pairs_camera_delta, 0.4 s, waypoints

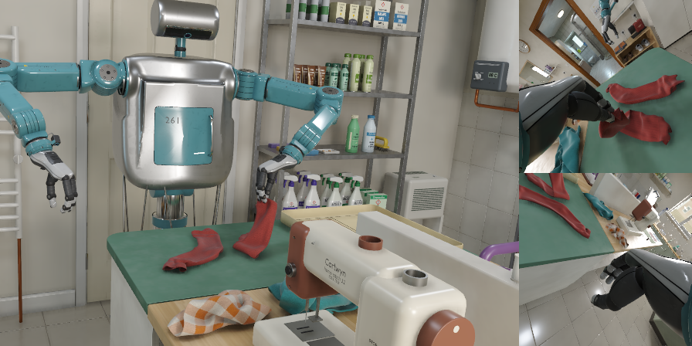R -508 81 1397, -8 97 21, 84 18 -51, 35, tips 15 22 124, 21 72 126, 4 72 126. L 11 70 1592, -24 97 7, 71 12 69, 0, tips 13 -41 126, 21 -53 126, 2 -52 126. Base. Camera 1417, 7 -97 -21

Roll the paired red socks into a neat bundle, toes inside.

R: position x=+0 y=+0 z=+0 grip=-1 thumb thumb_x=+0 thumb_y=+0 thumb_z=+0 index index_x=+0 index_y=+1 index_z=+0 middle middle_x=+0 middle_y=+0 middle_z=+0 | L: position x=+2 y=-46 z=-33 rotation rx=-2.9 ry=-2.7 rz=+2.6 thumb thumb_x=+6 thumb_y=-40 thumb_z=-19 index index_x=-1 index_y=+23 index_z=-11 middle middle_x=+3 middle_y=+14 middle_z=-7 | base forward=+0 left=+0 turn_left=+0.0
